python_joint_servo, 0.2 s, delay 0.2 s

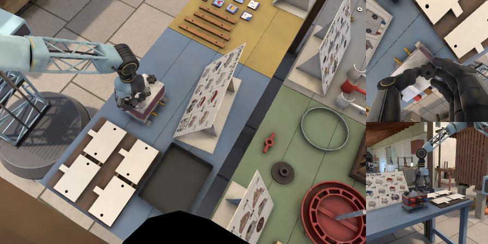R joints 21 53 53 105 -55 51 -162, 687 181 142, 0 0 -100, -76 -65 0, 32, tips 0 -27 176, 30 20 176, 0 29 179, -30 20 176. Torso joints 580. Base. Camera 1105 -265 1222, -16 38 -91, 89 45 3
arm.servo_j([0.373, 0.933, 0.920, 1.835, -0.960, 0.896, -2.828])
arm.gripper.move(0.032)
arm.move_thumb(0.000, -0.027, 0.176)
arm.move_index(0.030, 0.020, 0.176)
arm.move_middle(0.000, 0.029, 0.179)
arm.move_ring(-0.030, 0.020, 0.176)
torso.move(0.580)
base.move(0.000, 0.000, 0.000)

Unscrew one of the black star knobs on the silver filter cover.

arm.servo_j([0.376, 0.928, 0.922, 1.838, -0.955, 0.896, -2.825])
arm.gripper.move(0.034)
arm.move_thumb(0.000, -0.028, 0.176)
arm.move_index(0.030, 0.021, 0.176)
arm.move_middle(0.000, 0.030, 0.179)
